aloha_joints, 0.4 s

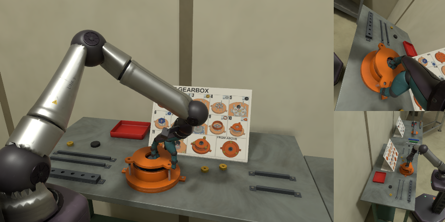R joints 4 52 -53 97 -107 -88 33, 449 -194 93, 2 1 -100, 44 90 2, 68, tips 16 5 125, 24 88 125, 7 89 125, -10 43 56, -22 41 51. Torso joints 717. Base. Camera -298 -445 586, 89 29 -36, 30 -95 -1
[0.074, 0.905, -0.932, 1.696, -1.874, -1.535, 0.568, 0.71, 0.016, 0.005, 0.125, 0.024, 0.088, 0.125, 0.007, 0.089, 0.125, -0.010, 0.043, 0.056, -0.022, 0.041, 0.051, 0.717, 0.000, 0.000, 0.000]

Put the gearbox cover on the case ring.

[0.084, 0.917, -0.921, 1.696, -1.864, -1.534, 0.556, 0.56, 0.018, 0.046, 0.117, 0.023, 0.065, 0.123, 0.006, 0.073, 0.123, -0.010, 0.043, 0.056, -0.021, 0.041, 0.051, 0.717, 0.000, 0.000, 0.000]
